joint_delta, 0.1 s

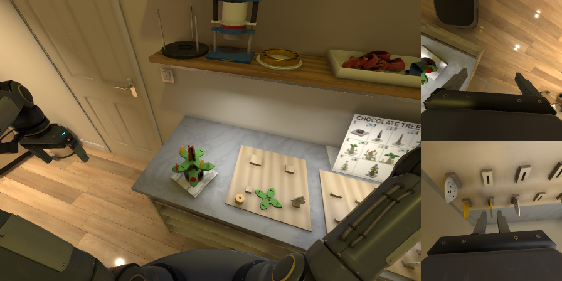R joints 44 38 -41 86 -16 17 59, 162 -773 919, -21 -54 -82, 93 -36 0, 22. L joints 4 11 -25 78 -13 82 -28, 400 463 1164, 0 0 -100, 0 100 0, 110. Torso joints 570. Base. Camera 53 -3 1586, 70 -2 -71, -3 -100 0

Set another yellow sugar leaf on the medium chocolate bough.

R503508501499502493502500 B500500500
